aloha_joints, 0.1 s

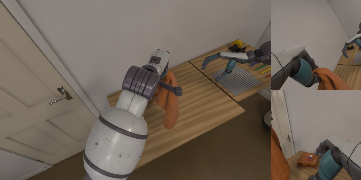R joints 90 59 -64 120 72 -37 55, 681 -65 1144, 2 66 -75, 93 27 26, 75, tips 21 10 154, 30 105 155, 6 106 154. L joints 93 71 -43 122 84 -56 15, 659 239 1313, 37 -26 -89, -71 54 -45, 0, tips 23 -43 154, 30 -63 155, 11 -60 155. Torso joints 480. Base. Camera 264 428 1734, 64 -9 -77, -32 -93 -16
[1.628, 1.241, -0.744, 2.137, 1.465, -0.970, 0.266, 0.00, 0.023, -0.043, 0.154, 0.030, -0.063, 0.155, 0.011, -0.060, 0.155, 1.562, 1.035, -1.120, 2.101, 1.252, -0.651, 0.955, 0.63, 0.021, 0.010, 0.154, 0.030, 0.105, 0.155, 0.006, 0.106, 0.154, 0.480, 0.000, 0.000, 0.000]

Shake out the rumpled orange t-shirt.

[1.582, 1.231, -0.736, 2.083, 1.610, -0.926, 0.069, 0.00, 0.026, -0.084, 0.136, 0.028, -0.035, 0.142, 0.007, -0.049, 0.148, 1.564, 0.995, -1.113, 2.025, 1.422, -0.632, 0.884, 0.63, 0.022, 0.010, 0.153, 0.030, 0.105, 0.155, 0.006, 0.106, 0.154, 0.480, 0.000, 0.000, 0.000]
